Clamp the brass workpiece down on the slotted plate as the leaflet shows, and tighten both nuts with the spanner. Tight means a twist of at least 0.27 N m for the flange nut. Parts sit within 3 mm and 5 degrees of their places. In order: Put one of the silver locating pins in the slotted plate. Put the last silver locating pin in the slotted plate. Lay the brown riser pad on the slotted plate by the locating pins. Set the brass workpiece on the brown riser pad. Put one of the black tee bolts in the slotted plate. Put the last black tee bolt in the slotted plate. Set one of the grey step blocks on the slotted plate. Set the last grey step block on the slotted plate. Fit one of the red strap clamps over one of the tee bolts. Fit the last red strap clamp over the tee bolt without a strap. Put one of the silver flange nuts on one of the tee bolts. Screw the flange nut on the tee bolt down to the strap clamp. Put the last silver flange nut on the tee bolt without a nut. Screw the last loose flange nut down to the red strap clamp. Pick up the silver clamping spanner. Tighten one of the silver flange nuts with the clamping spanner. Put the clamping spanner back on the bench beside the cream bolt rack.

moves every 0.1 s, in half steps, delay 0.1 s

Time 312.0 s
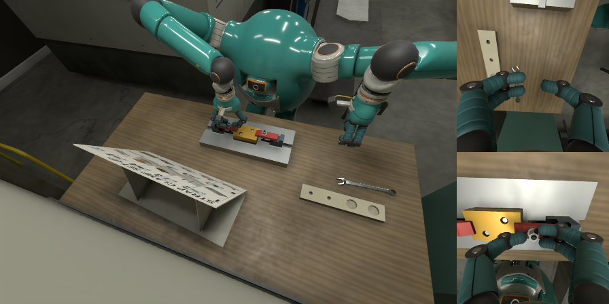C557 R488647374500600500402500518016t500483629i512516630m488516630e433566420 L573625340500600500532501595022t500520630i512482630m488481630e639590367

R500500500498382499500
R500502500500382500500e483530492
R500500500500384500500
R500500500500384500500
R499498502500382500500e484526495
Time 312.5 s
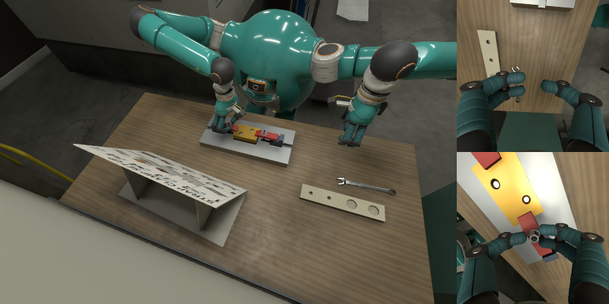C557 R488647374500600500437500422016t500483629i512516630m488516630e429574418 L573625340500600500532500595022t500520630i512482630m488481630e639590367

R497500500500382500500
R500500500500382500500e491524492
R500502500500382500500
R500500500500382500500e493524492
R500502500500384500500
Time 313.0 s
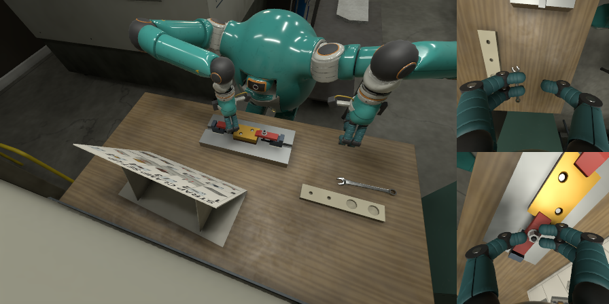C557 R488647374500600500540500408016t500483629i512516630m488516630e425582416 L573625340500600500532501595022t500520630i512482630m488481630e639590368

R500500500500384500500e495522493
R500500500500382500500
R500500500500382500500
R500500500500384500500e494522495
R501502498500382500500
